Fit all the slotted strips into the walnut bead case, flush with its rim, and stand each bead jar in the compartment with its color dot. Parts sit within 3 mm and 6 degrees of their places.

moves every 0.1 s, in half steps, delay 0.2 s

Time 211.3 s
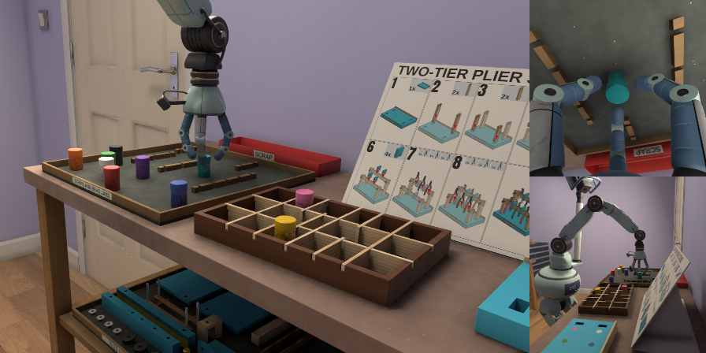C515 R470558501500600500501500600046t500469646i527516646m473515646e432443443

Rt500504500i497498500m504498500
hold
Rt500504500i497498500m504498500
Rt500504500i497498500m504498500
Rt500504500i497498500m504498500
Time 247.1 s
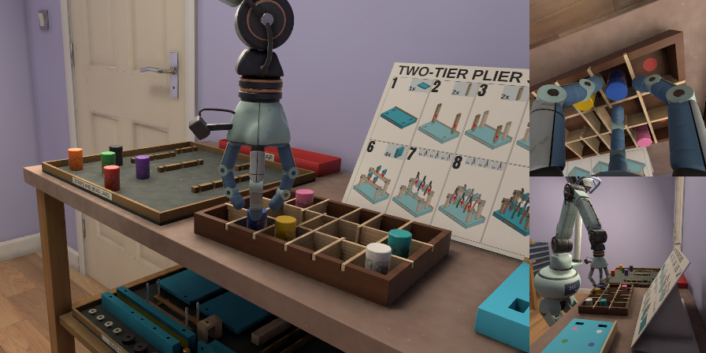C515 R500554413500600500501500600042t500471647i525514647m475515647e438429405

hold
hold
R491490513t500498500i502501500m498501500
R477480530
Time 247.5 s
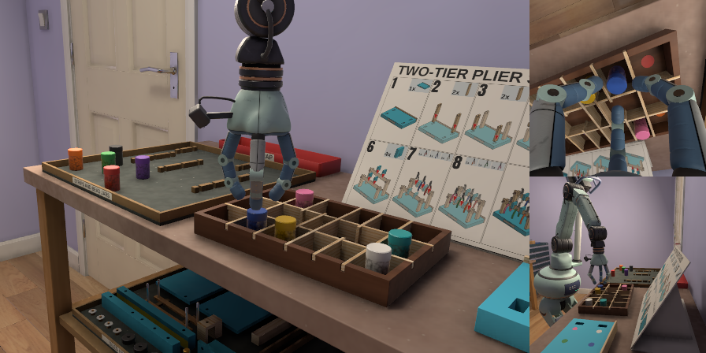C515 R500551413500600500501500600042t500471647i525514647m475515647e437429405

R461482547m499501500
R449486559
R443492569
R441496575
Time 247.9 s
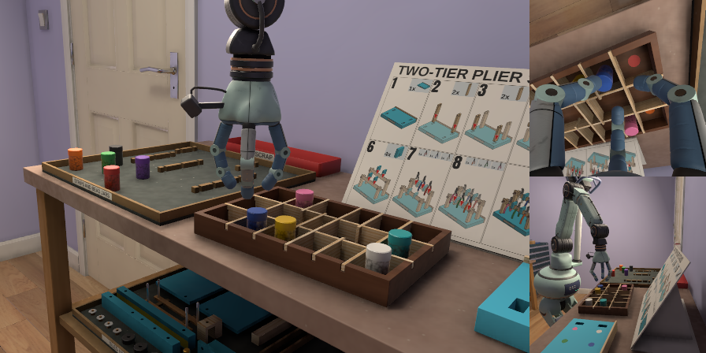C515 R494548421500600500501500600046t500469647i527515647m473516647e430426407

R441498573
R441500570
R441500570
R441498570
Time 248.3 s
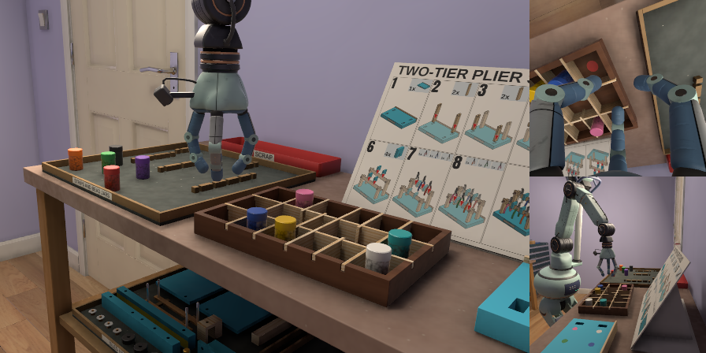C515 R481547437500600499501501600046t500469647i527515647m473516647e424423411

R441498570
R440498571
R441498573
R444500571
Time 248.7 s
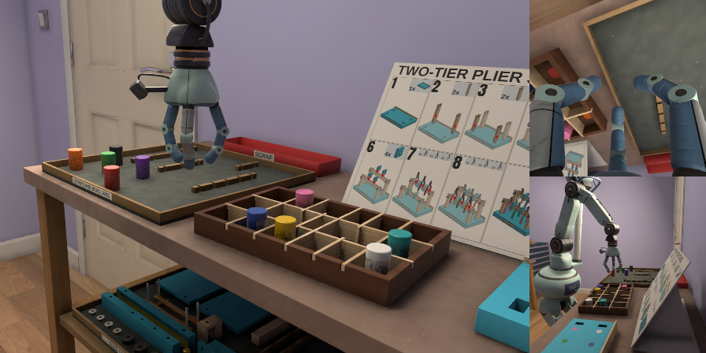C515 R468547453500600499501501600046t500469647i527515647m473516647e420423414

R445500573
R443502574
R442500572
R443498569
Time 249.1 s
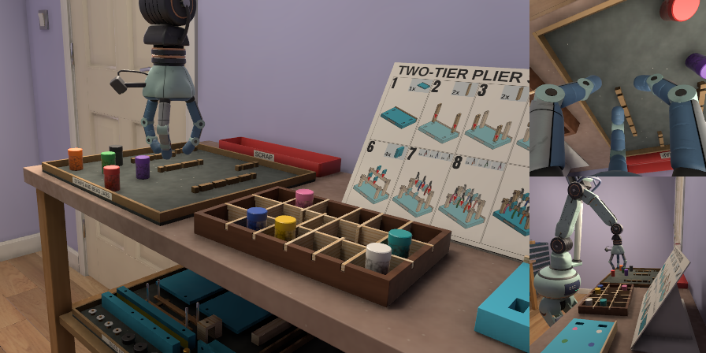C515 R456547469500600499501501600046t500469647i527516647m473516647e418424420

R442500572
R441502575
R441502575
R441500575
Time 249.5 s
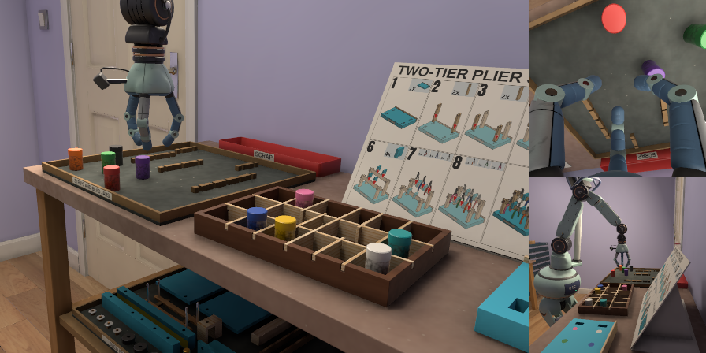C515 R443547485500600499501501600046t500469647i527516647m473516647e416426428

R442500572
R444500571
R444502571
R446506570
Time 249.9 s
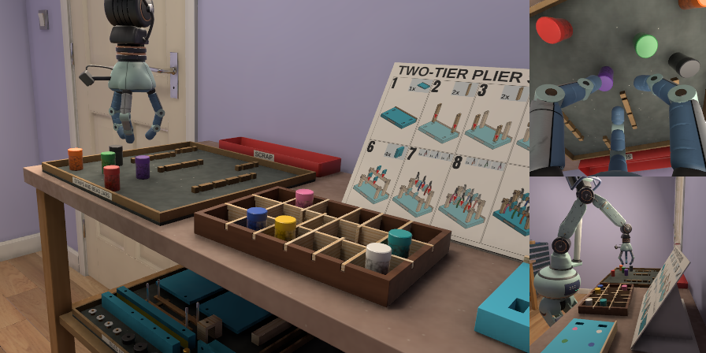C515 R430547501500600499501501600046t500469647i527515647m473516647e413430437

R452516560
R459528548
R474532529
R488532515
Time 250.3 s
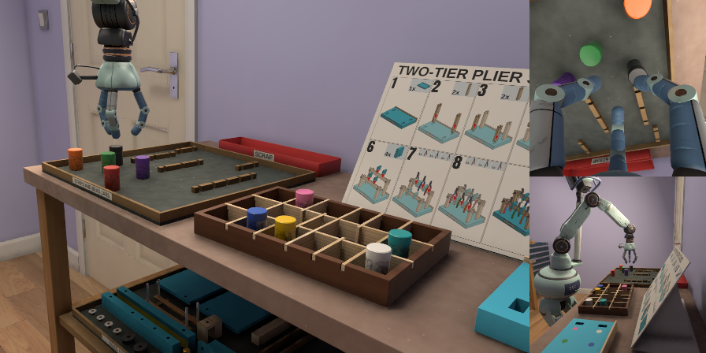C515 R419549515500600499501501600046t500469647i527516647m473516647e410436447

R496528504
R500522500
R500516500
R500512500
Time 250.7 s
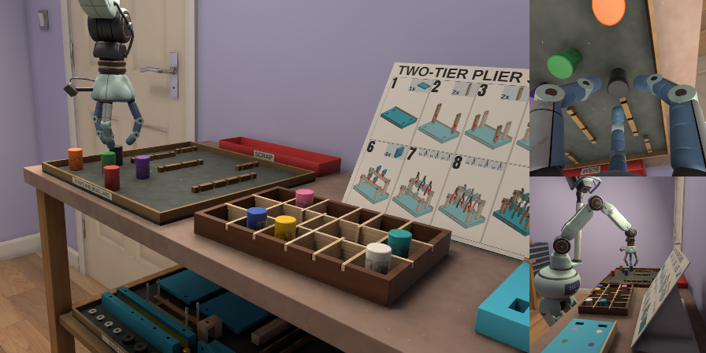C515 R416556518500600500501500600046t500469647i527515647m473516647e410439451

R500508500
R500506500
hold
hold
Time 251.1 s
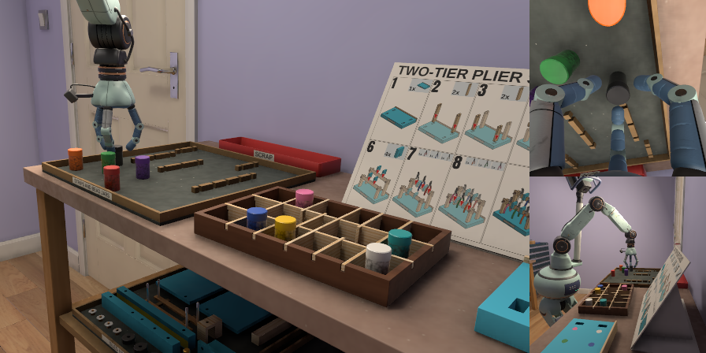C515 R416558518500600500501500600046t500469647i527516647m473516647e410440452

hold
Rt500506500i495497500m505497500
hold
Rt500506500i495497500m505497500
Rt500506500i495497500m505497500
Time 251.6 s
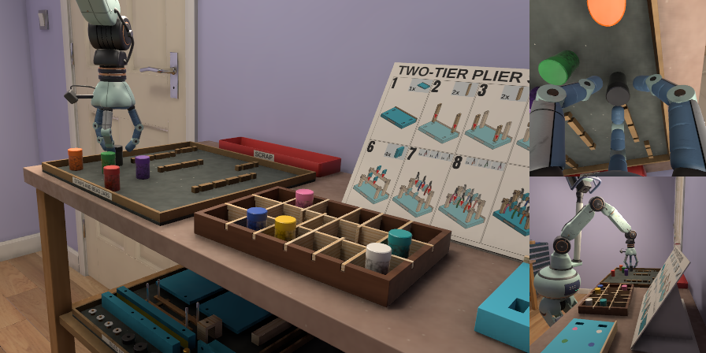C515 R416558518500600500501500600038t500473647i524514647m476514647e410440452

Rt500505500i495497500m505497500
Rt500506500i495497500m505497500
Rt500503500i495497500m503498500
Rt500503498i495497497m505497497
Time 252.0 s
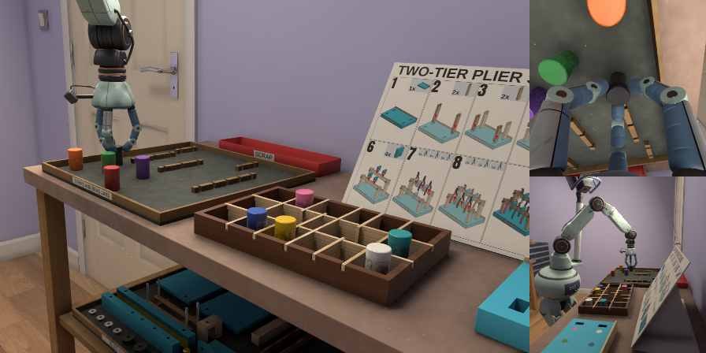C515 R416558518500600500501500600027t500479647i519511648m481511648e410440452

Rt500507496i490494494m510494494
Rt500512494i486492492m515491492
hold
hold
hold
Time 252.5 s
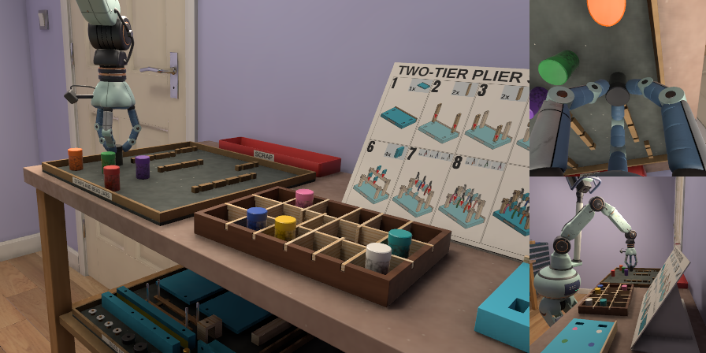C515 R416558518500600500501500600024t500480646i517510646m482511646e410440452

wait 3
R500494500
R500490500
R500482500
R500476500
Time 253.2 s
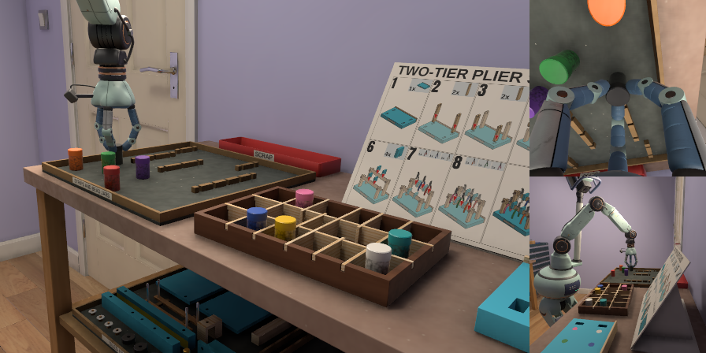C515 R416557518500600500501500600024t500480646i517510646m482511646e410439452

R500466500
R502456499
R515448490
R529450478
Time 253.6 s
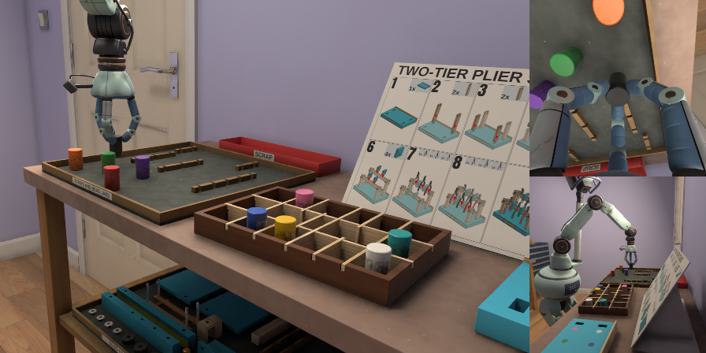C515 R416550518500600500501500600024t500480646i517510646m482511646e409436448

R550466461
R566484449
R574494442
R574498442
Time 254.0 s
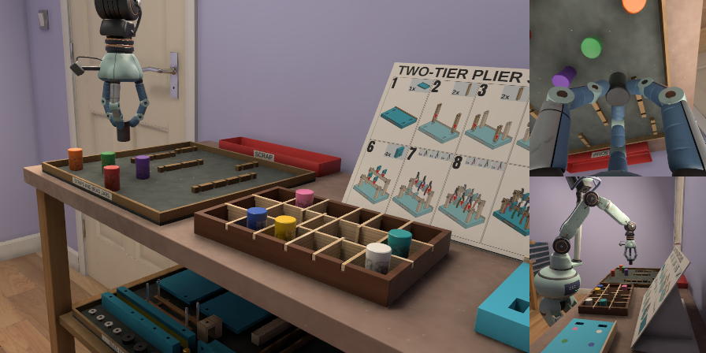C515 R426542511500600500501500600024t500480646i517510646m482511646e412431440

R575498444
R577496443
R576496441
R574496442
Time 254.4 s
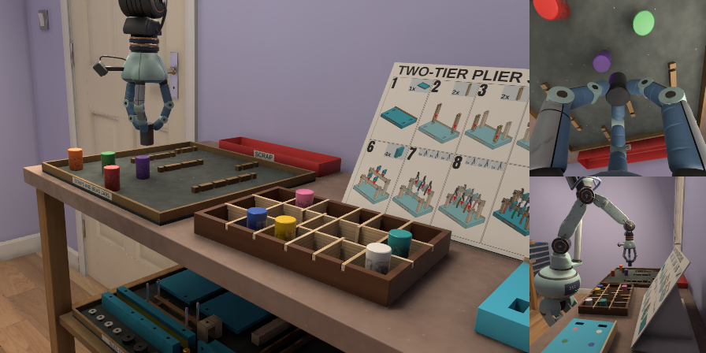C515 R443542498499600500501500600024t500480646i517510646m482511646e417428432

R576498441m513491493
R575502444
R572502443
R572500439
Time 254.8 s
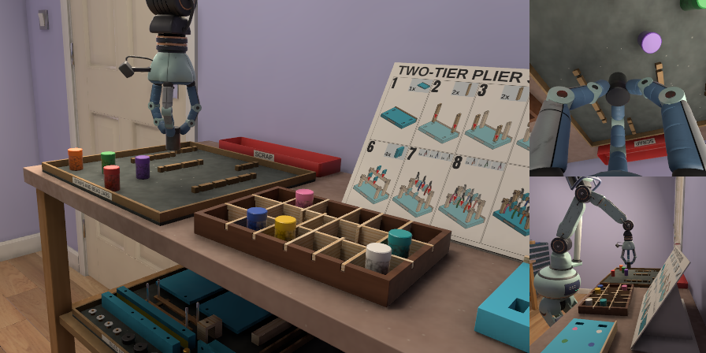C515 R459542485499600500501500600024t500480646i517510646m482510646e421427426

R574498438
R574498442
R575498444
R576498446
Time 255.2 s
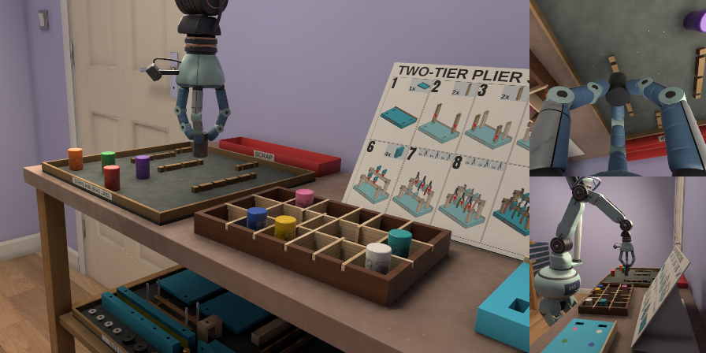C515 R475541471499600500501500600024t500480646i517510646m482510646e426428422

R576500446
R577502448
R576502446
R576502441
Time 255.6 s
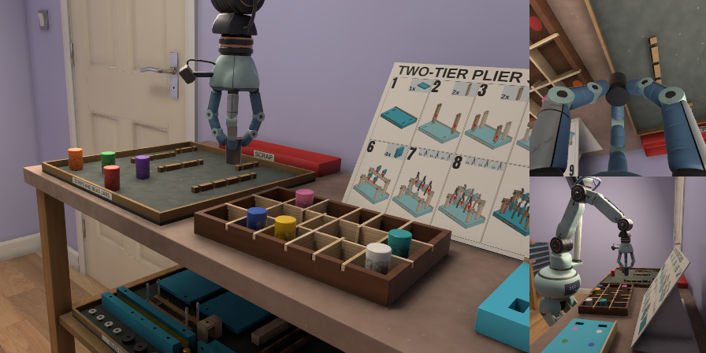C515 R492541459499600500501500600024t500480646i517510646m482510646e432430419

R575500440
R575498440
R576500441
R575500444
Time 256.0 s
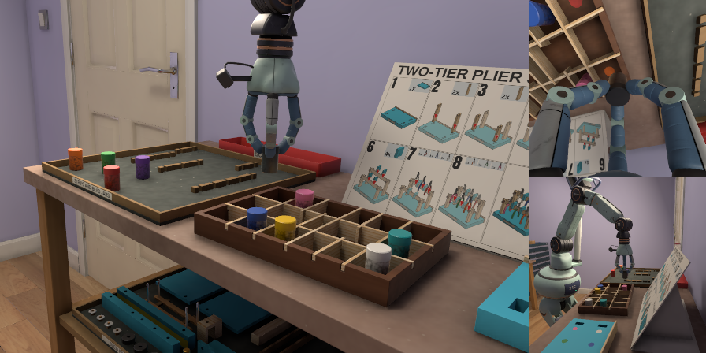C515 R508541446499600500501500600024t500480646i517510646m482510646e440434416

R575498444
R574498442
R574500442
R572500443
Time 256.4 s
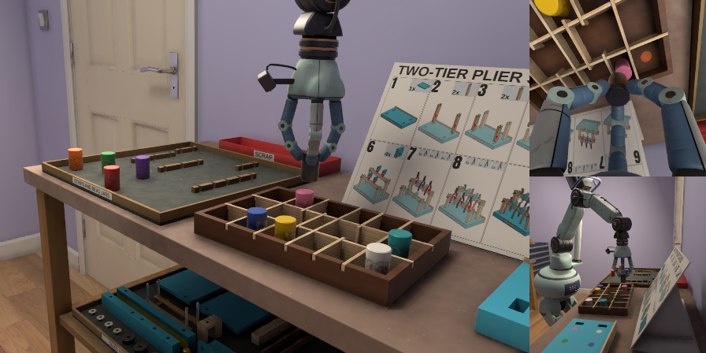C515 R525541433499600500501500600024t500480646i517510646m482510646e450440412

R572500443
R574500442
R575502444
R576506446
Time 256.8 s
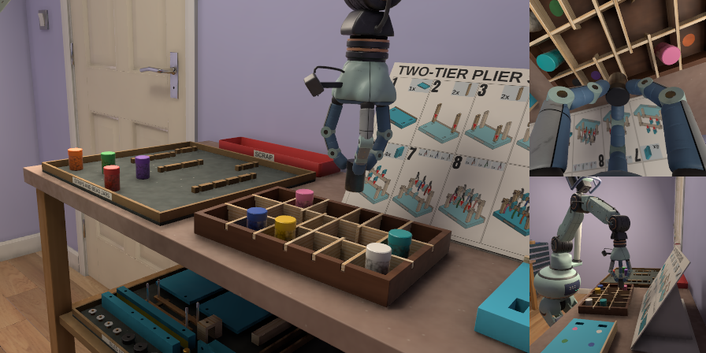C515 R541541421499600500501500600024t500480646i517510646m482510646e460450407

R568514452
R553522459
R534526474
R518526486
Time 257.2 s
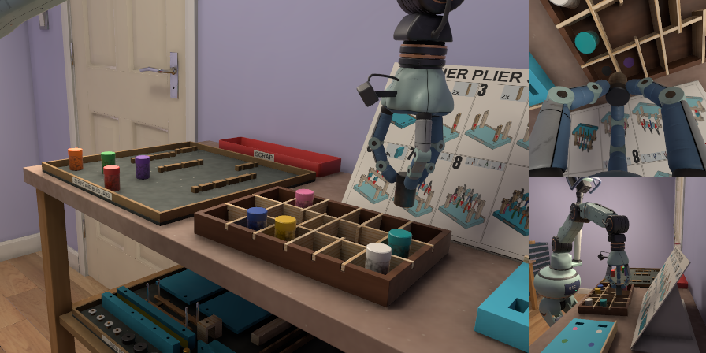C515 R555544410499600500501500600024t500480646i517510646m482510646e471465402

R506522495
R500514500
R498508501
R500506500
